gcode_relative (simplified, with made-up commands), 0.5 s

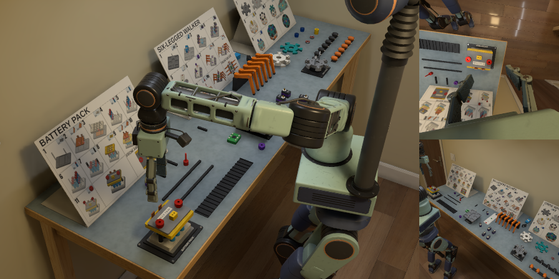R 439 338 251, 1 0 -100, -12 99 0, 90. Base. Camera 46 1272 1173, 21 -76 -61, -96 -27 1

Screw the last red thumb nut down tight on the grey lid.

G91 G1 X-0.4 Y-0.3 Z12.3 A0.0 B0.0 C0.0 S90.3
